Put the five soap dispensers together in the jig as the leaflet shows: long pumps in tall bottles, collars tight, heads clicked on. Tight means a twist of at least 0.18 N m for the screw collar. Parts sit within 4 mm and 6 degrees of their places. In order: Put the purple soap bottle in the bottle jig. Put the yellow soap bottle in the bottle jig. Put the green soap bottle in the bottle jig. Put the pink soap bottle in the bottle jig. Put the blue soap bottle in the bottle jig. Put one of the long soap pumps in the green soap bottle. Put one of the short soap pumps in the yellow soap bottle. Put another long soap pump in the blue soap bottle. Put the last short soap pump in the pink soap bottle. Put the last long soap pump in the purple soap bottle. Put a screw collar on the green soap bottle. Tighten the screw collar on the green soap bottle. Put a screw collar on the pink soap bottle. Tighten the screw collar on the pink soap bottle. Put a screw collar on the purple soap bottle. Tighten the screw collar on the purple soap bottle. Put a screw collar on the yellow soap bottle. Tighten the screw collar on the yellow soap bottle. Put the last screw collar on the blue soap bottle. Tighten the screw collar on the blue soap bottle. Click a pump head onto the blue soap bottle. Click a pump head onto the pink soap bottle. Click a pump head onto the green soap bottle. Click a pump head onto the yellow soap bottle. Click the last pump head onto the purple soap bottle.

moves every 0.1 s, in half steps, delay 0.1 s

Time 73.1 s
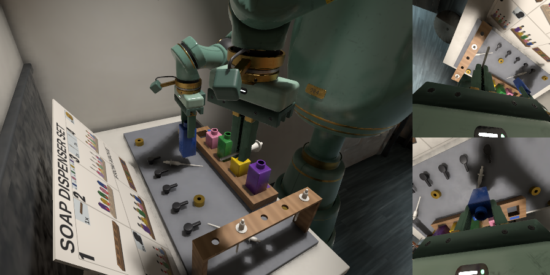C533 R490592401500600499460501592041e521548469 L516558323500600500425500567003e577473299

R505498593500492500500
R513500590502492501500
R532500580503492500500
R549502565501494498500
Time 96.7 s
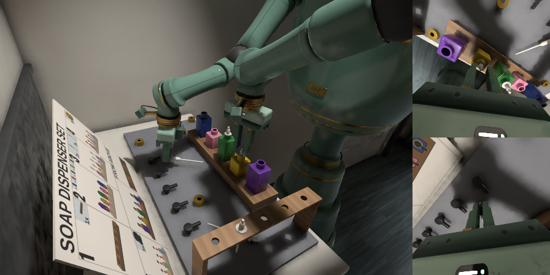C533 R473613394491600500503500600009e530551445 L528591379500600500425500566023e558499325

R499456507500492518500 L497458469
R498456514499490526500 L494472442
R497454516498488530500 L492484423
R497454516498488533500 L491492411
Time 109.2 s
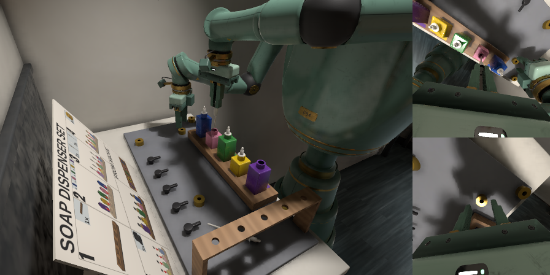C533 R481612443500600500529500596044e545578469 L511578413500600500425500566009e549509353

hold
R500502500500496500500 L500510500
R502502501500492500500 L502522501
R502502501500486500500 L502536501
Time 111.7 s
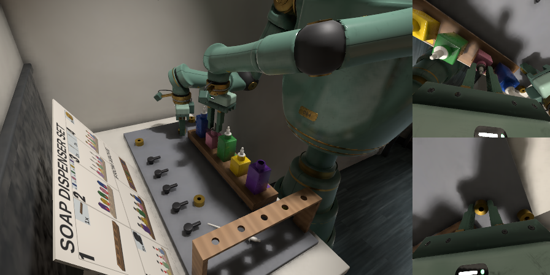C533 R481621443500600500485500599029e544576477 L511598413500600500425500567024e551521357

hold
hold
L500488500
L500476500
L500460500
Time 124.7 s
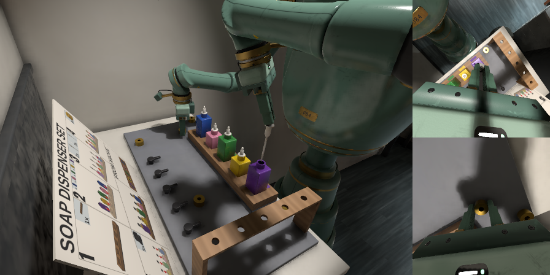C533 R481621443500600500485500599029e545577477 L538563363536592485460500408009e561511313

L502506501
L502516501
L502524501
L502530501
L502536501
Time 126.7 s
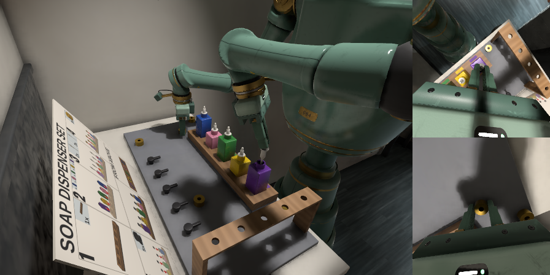C533 R481621443500600500485500599029e545577477 L538579364536592485460500408009e562521315

hold
L502506501
L500514500
L501524498
L501530498
L500530500
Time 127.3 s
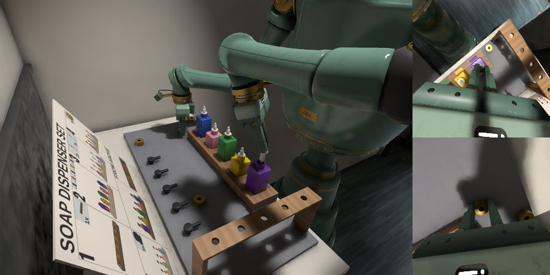C533 R481621443500600500485500599029e545577477 L538583364537592485460500408009e562523315

L500526500
L500522500
L500516500
L500512500
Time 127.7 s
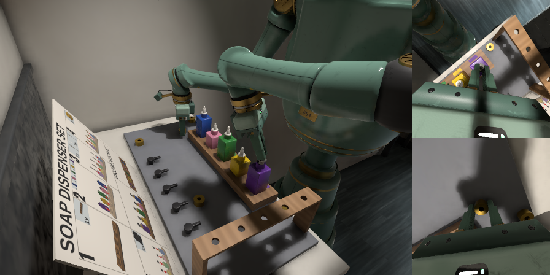C533 R481621443500600500485500599029e545577477 L538588364536592485460500408009e563526316

L500510500
L502506501
hold
hold
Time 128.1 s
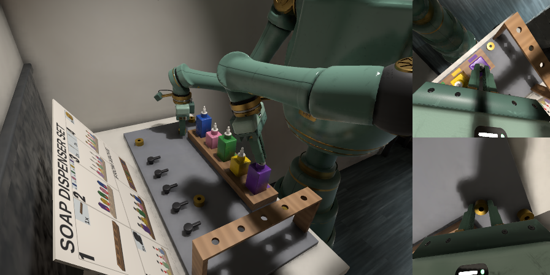C533 R481621443500600500485500599029e545577477 L538590364536592484460500408009e563527316

hold
L500502500500500500536
hold
L502500501
hold
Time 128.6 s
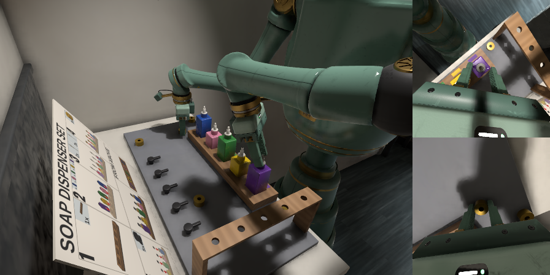C533 R481621443500600500485500599029e545577477 L538590364536592484460500408045e563527316

hold
hold
L500496500
L500490500
L500480500
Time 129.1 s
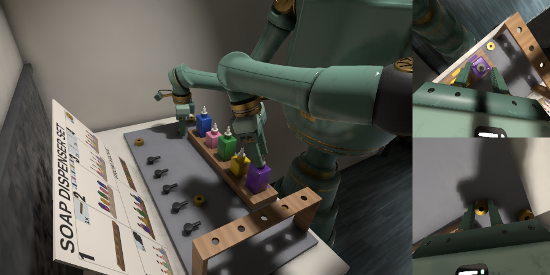C533 R481621443500600500485500599029e545577477 L538589364536592484460500408045e563526316

L502472501
L502464501
L500458500
L500466500
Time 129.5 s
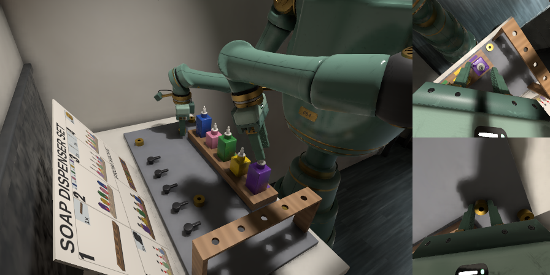C533 R481621443500600500485500599029e545577477 L538582364536592484460500408045e562522315

L503482500
hold
hold
L500500500
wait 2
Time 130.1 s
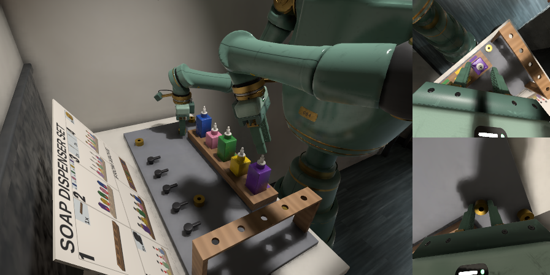C533 R481621443500600500485500599029e545577477 L538580364536592484460500408045e562521315

L501498498499496502500
L501498498500492503500
L504496498500486506500
L505494497499480507500
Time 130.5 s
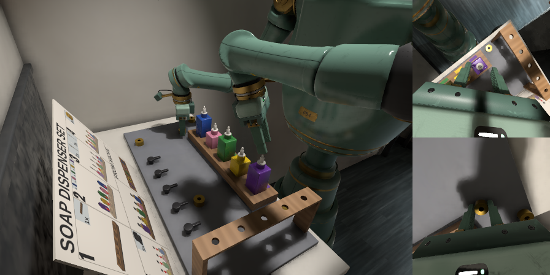C533 R481621443500600500485500599029e545577477 L538580364535593486465499406045e563521314

L507494495498474512500
L507494495498470512500e522522477
L508494494498468512500
L506492492498468512500
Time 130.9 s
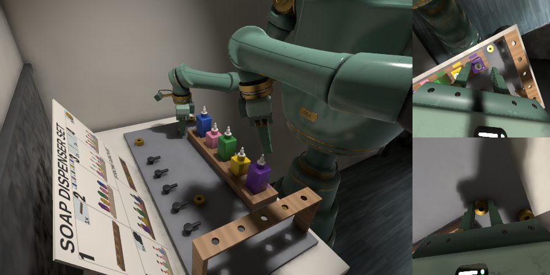C533 R481621443500600500485500599029e545577477 L540578363530595492486496401045e567525309

L506492492498468514500e521502476
L507492495498468514500
L507492495498468512500
L506492492498466512500
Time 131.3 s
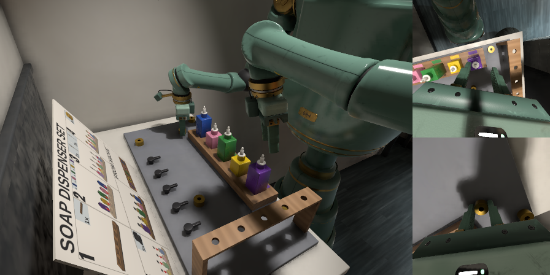C533 R481621443500600500485500599029e545577477 L541577361522598497510494401045e572526304

L506494492498466514500e522506480
L506494492498468514500
L508492494498468512500
L508492494498468512500e519504484
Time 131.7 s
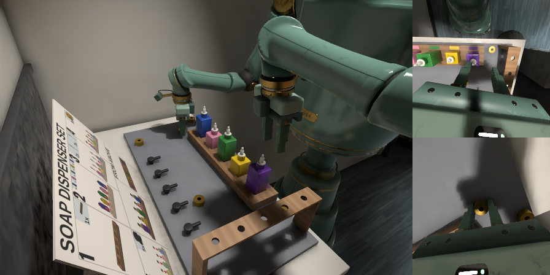C533 R481621443500600500485500599029e545577477 L542575360513599500534495406045e576528300

L505492494498466514500
L505492494498466514500e517494483
L508494494498468512500
L508494494498468509500e513492488
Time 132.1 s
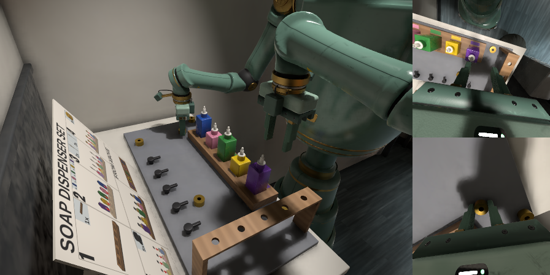C533 R481621443500600500485500599029e545577477 L543574358503600500556499417045e580528297

L508498494499466507500
L508502494500466503500e511498491
L509506492500466500500
L508506494498466499500e506494492
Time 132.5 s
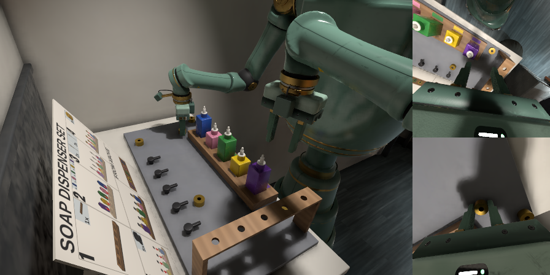C533 R481621443500600500485500599029e545577477 L544574357500600500575500434045e583528295

L508506494500464500500
L511504493500464500500
L511504493500464500500e511504493
L508506494500466500500e506496492
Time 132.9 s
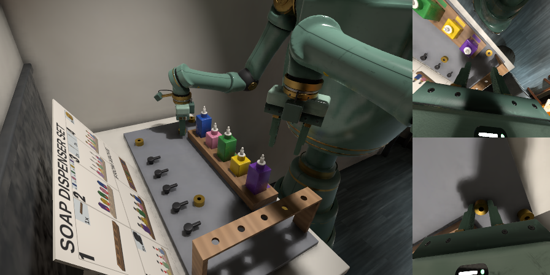C533 R481621443500600500485500599029e545577477 L546575355500600500590500456045e585528294

L506506492500466500500
L509506492500466500500
L511506493500464500500e512504495
L510506495500464500500
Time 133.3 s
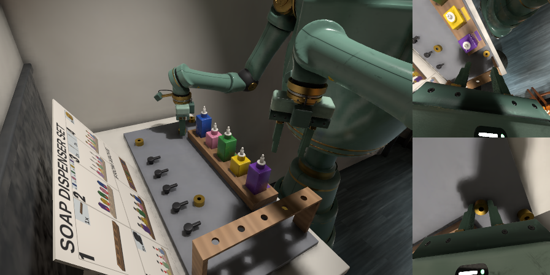C533 R481621443500600500485500599029e545577477 L548577353500600500598500480045e587529292

L508504494500464500500e510500495
L508506494500466500500
L509506492500466500500e510500495
L511506493500466500500
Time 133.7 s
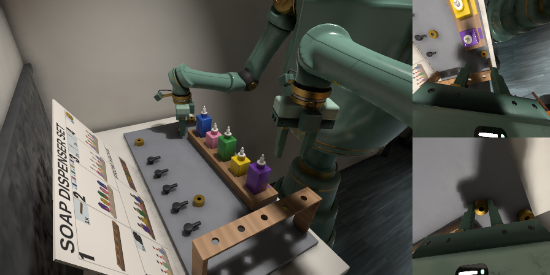C533 R481621443500600500485500599029e545577477 L550578352500600500600500506045e589530291

L508504494500464500500e510500495
L508506494500464500500
L508514494500468500500e510504495
L507528495500472500500
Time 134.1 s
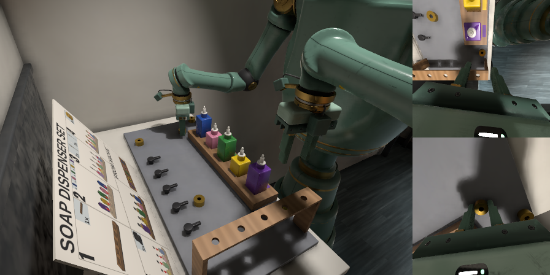C533 R481621443500600500485500599029e545577477 L551580351500600500595500531045e591530290

L505546497500474500500e512520502
L504560498500478500500
L501564498500484500500
L501562498500490500500
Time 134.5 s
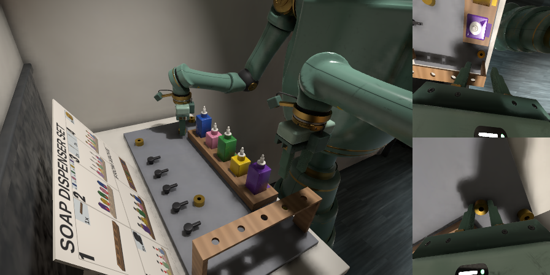C533 R481621443500600500485500599029e545577477 L552592350500600500589500546045e594536291

L501558498
L501556498
L501556498
L502554501
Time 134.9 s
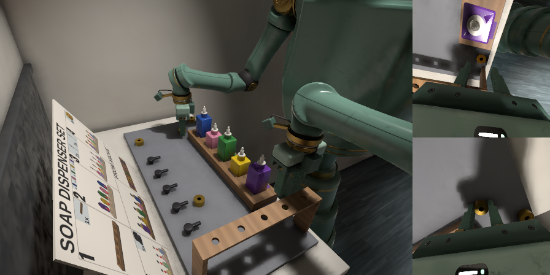C533 R481621443500600500485500599029e545577477 L552604349500600500588500547045e597543294

L502542501
L500528500
L500514500
hold
